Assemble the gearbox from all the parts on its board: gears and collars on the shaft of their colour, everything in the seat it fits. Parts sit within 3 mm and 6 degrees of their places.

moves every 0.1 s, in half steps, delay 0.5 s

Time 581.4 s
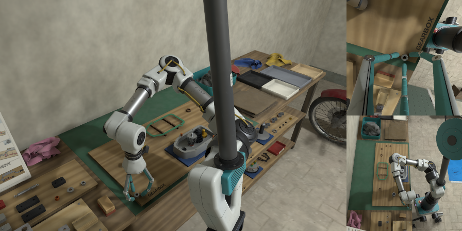C534 R474710421500600500556499417034t500476700i520512699m480512699e503616502

R503504497
hold
Rt500504500i497499500m502499500
Rt500506500i496498500m504498500
Rm504498500
R503504497t500506499i496497500m504498500
Rt500507499i496498500m504498500
Ri496498500m504497500
Rt500505500i496498500m504497500
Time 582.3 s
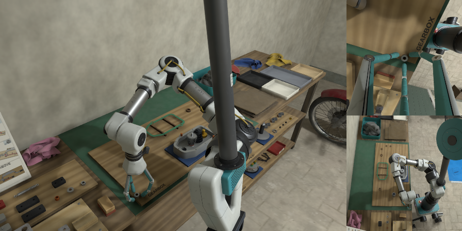C534 R474711421500600500556500417033t500476700i520511699m481511699e503616502

R500502497500500500500t500504500i496499500m504497500
Rt500500501i499501500m499500500
Rt500505498i493497498m507496497
Rt500510496i486493495m513492494
Rt500514495i482490493m518490493
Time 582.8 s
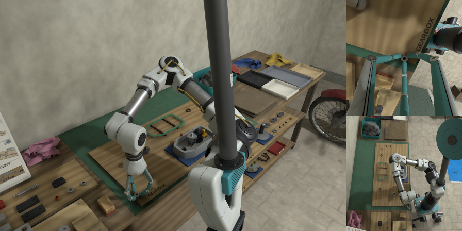C534 R474711421500600500556500417021t500483699i515508699m486508699e503616502

R501502499t500512496m518490493
hold
hold
R501500499
R501498499
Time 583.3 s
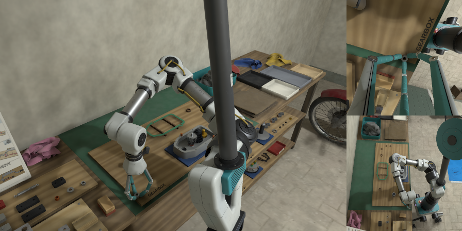C534 R474711421500600500556500417016t500486699i513507699m488507699e503616501

R501496499
R501492499
R501488499
R501488499
R500490497
R500492497
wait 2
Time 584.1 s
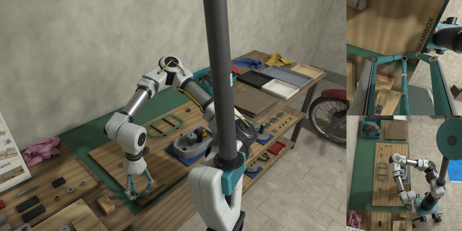C534 R474711421500600500556500417015t500486699i513507699m489507699e503616502

hold
R503492500
R506484503
R508472508
R511462517
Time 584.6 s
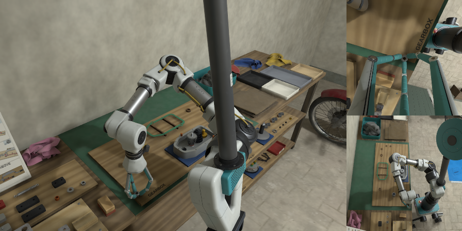C534 R474709421500600500556500417015t500486699i513507699m489507699e504615502

R513452521
R517444525e544476524
R521444532501504499500
R526450542501506499500
R531462548500510500500
R535472552500512500500
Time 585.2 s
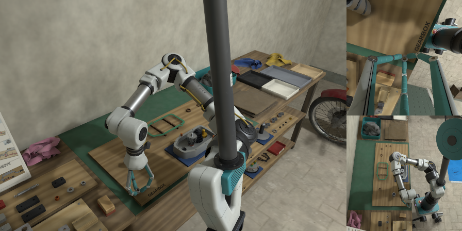C534 R475706423500600500556500417015t500486699i513507699m489507699e507613504

R541476555500514500500
R543478557499516499500
R544478558499516499500m518491493
R543478559499516499500
R541478558500516500500
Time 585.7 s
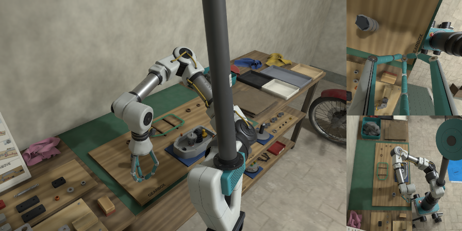C534 R479696430500600500554500416015t500486699i513507699m489507699e517609510

R540478559500516500500e589514541
R540478562500514500500e595516538
R540478565499514499500
R543478565499514499500
R543478562499514499500
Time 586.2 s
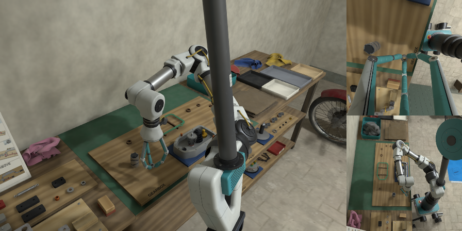C534 R488691442500600499545499411015t500486699i513507699m489507699e534611521

R545480559500512500500
R547484558
R550488555501504499500
R554490554
R555490552e593540508
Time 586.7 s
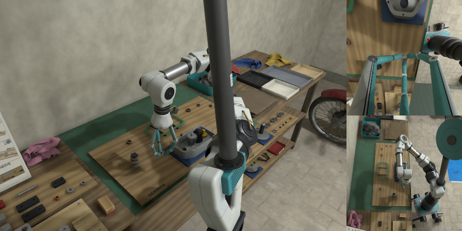C534 R496687456499600497535498406015t500486699i513507699m489507699e553614528

R554492554e595542504
R552494552
R550494552
R550494552
R550492552
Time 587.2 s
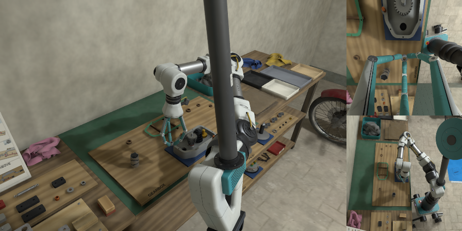C534 R508684470499600497529497404015t500486699i513507699m489507699e573622532

R551492551
R550492549
R542498542
R534506534
R523514523
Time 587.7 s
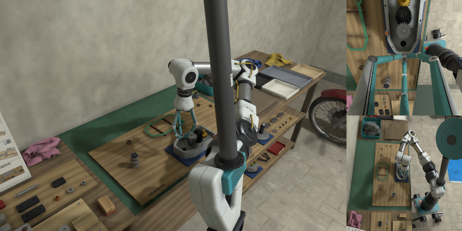C534 R519682482500600497529497404015t500486699i513507699m489507699e591631533

R513518513
R508514506
R504510501
Ri483491493m517489493
R500502497
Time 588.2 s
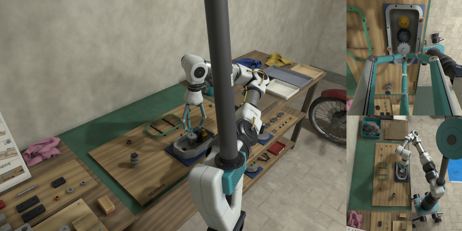C534 R529682493500600497529497404015t500486699i513507699m489507699e604641530

hold
hold
hold
hold
R501498496501500501500
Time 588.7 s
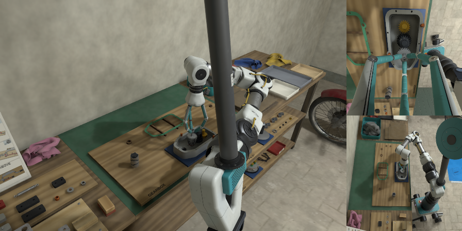C534 R530685495500600497528497404015t500486699i513507699m489507699e607644529

R501500496
hold
R500502497
R500502497
R500502497501500501500
R500500494
hold
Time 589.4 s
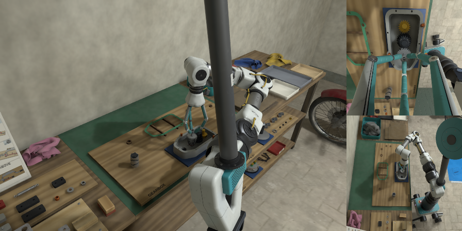C534 R530686495500600497529498404015t500486699i513507699m489506699e608644529

R499498496
hold
Ri483490493m518491492
hold
hold
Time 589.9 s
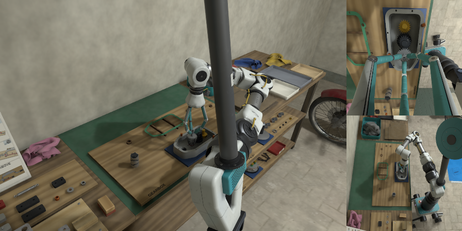C534 R530687495499600498529498404015t500486699i513507699m489506699e608644529

R501498499
R501500499
hold
Rt500511497m516490493
R500500494
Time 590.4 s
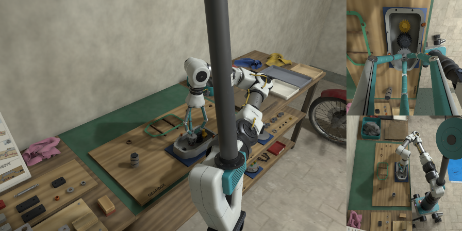C534 R530687495499600498529498404015t500486699i513506699m489507699e608644529

hold
R500502497
R500502497
R500504497
hold
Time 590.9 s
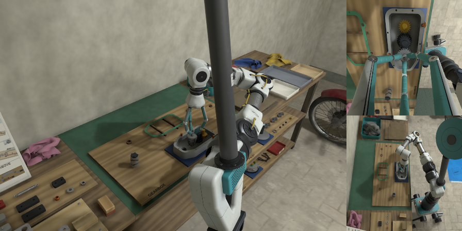C534 R530687495499600498529498404015t500486699i513506699m489507699e608644529

R500502497
hold
R500500497
hold
hold
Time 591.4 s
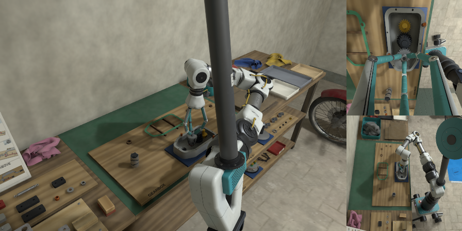C534 R530688495499600498529498404015t500485699i513506699m489506699e608644529

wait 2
R500498497
R500500497
R500502497
R500502497
R500504497
R500504497
R500504497
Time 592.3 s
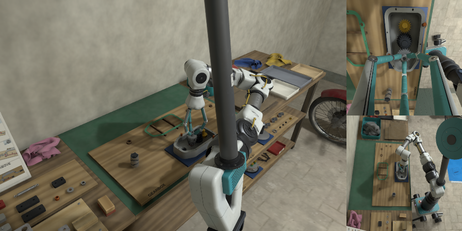C534 R530689495499600498529498404015t500485699i513506699m489506699e608645529

R500504497
Rt500512496i482492493m516490494
R500502497
hold
R500500497
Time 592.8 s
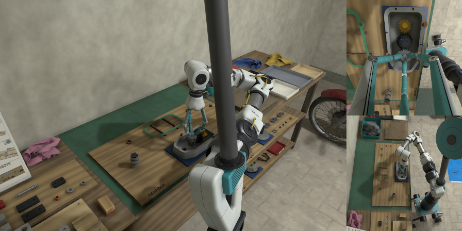C534 R530690495499600498528498404015t500485699i513506699m489506699e609645529

hold
hold
hold
R500498497i483490493m517490492
R499500499
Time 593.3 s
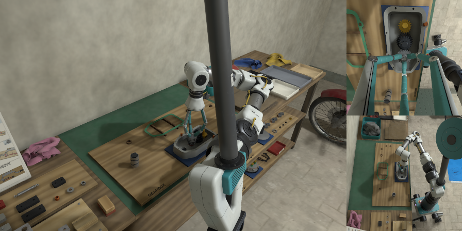C534 R530691495499600498529498404015t500486699i512507699m489506699e609646528

hold
R500500497
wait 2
R500496497t500506498i491495497m509495497
R499492499t500501500i500500501m500500501
Rt500499500i501501500m499500500
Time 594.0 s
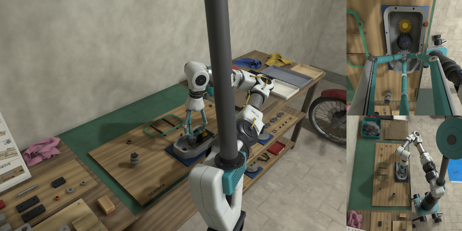C534 R530691495499600498529498404015t500486699i513507699m489506699e609646528

Rt500498500i501501499m499500499
Rt500498500i501500499m499500499
Rt500497500i502501500m498501500
Rt500495500i504502500m494503500
hold
Rm496502500
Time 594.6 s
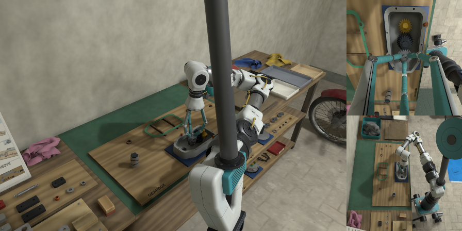C534 R530691495499600498529498404019t500484699i515508700m487507700e609645529

Rt500499500
R500492497
R501482496
R499468496t500499500i501501500m499501500
R497454494501498499500
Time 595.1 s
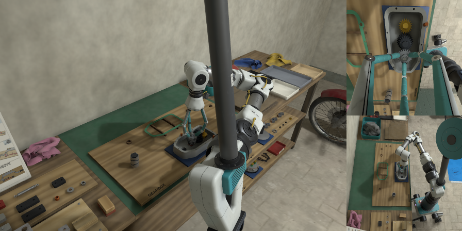C534 R530690495499600498529498404030t500479699i519511699m482510699e609645529

R489450492501492499500t500498500m499501500
R479456484500482500500e475466506
R469468477500472500500i501501500m499501500
R459480470500464500500
R453492468501458499500t500499500i502501500m498501500
R450498468501456499500
